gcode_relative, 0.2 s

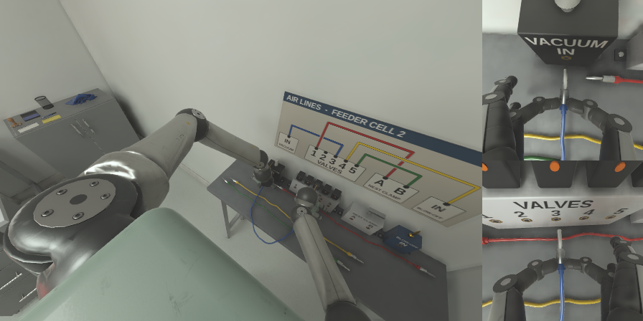R 619 15 46, 44 -10 -89, -1 -99 10, 7, tips 0 -15 130, 23 78 145, 0 9 132, -23 79 145. L 623 251 44, 44 8 -89, -1 -100 -10, 7, tips 0 15 130, 23 -75 146, 0 -10 132, -23 -75 146. Base. Camera 120 49 805, 54 40 -74, 59 -81 0

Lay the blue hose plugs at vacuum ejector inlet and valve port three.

T1 G91 G1 X4.3 Y0.7 Z-1.1 A0.0 B-1.8 C0.5 S0.0
T2 G91 G1 X4.9 Y0.9 Z0.0 A0.2 B-0.4 C-0.5 S0.0
T2 M100 (index) 0.0 -1.7 -0.9
T2 M100 (ring) 0.0 -1.2 -0.3
